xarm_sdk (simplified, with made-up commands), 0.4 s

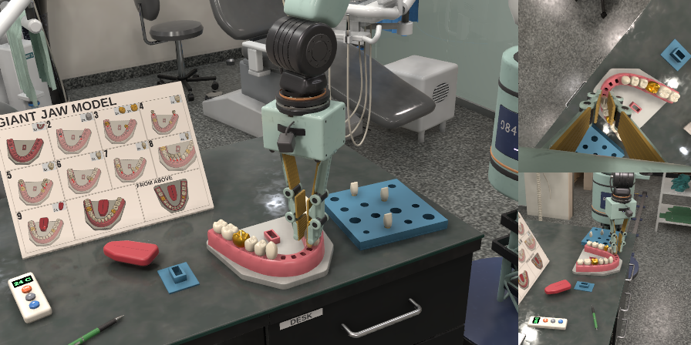R 794 154 97, 0 0 -100, 52 -85 0, 16. Base. Camera 1235 996 689, -35 -83 -45, -91 42 -6
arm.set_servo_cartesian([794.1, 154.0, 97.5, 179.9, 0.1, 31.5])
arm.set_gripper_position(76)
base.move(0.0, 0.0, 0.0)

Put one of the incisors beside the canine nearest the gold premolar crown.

arm.set_servo_cartesian([795.1, 153.9, 93.1, 179.9, 0.2, 31.5])
arm.set_gripper_position(0)
base.move(0.1, 0.0, 0.0)
